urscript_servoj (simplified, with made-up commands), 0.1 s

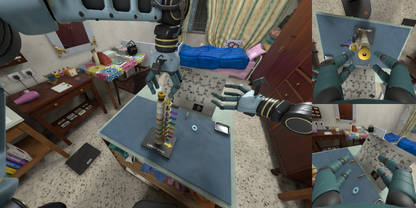R joints 58 94 -57 131 84 -16 91, 518 -232 312, 79 54 -28, 60 -79 14, 63, tips 19 -40 131, 19 40 131, -19 40 131, -19 -40 131. L joints 145 7 -123 78 -33 87 128, 445 14 365, 0 0 -100, 23 97 0, 44, tips 18 30 131, 19 -30 131, -19 -30 131, -19 29 131. Torso joints 707. Base. Camera 135 7 583, 73 8 -68, 11 -99 0
right: servoj([1.0161, 1.6416, -0.9924, 2.2795, 1.4599, -0.2842, 1.5799])
right: rq_move(111)
right: set_thumb([0.019, -0.040, 0.131])
right: set_index([0.019, 0.040, 0.131])
right: set_middle([-0.019, 0.040, 0.131])
right: set_ring([-0.019, -0.040, 0.131])
left: servoj([2.5227, 0.1216, -2.1510, 1.3569, -0.5739, 1.5108, 2.2411])
left: rq_move(155)
left: set_thumb([0.018, 0.030, 0.131])
left: set_index([0.019, -0.030, 0.131])
left: set_middle([-0.019, -0.030, 0.131])
left: set_ring([-0.019, 0.029, 0.131])
set_torso([0.707])
set_base([0.000, 0.000, 0.0000])

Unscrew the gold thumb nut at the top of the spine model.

right: servoj([1.0107, 1.6251, -1.0124, 2.3094, 1.8651, -0.2848, 1.1706])
right: rq_move(109)
right: set_index([0.019, 0.041, 0.131])
right: set_middle([-0.019, 0.041, 0.131])
right: set_ring([-0.019, -0.041, 0.131])
left: servoj([2.4341, 0.1538, -2.0022, 1.3590, -0.6965, 1.5648, 1.6705])
left: rq_move(154)
left: set_middle([-0.019, -0.029, 0.131])
set_base([0.000, 0.000, 0.0001])
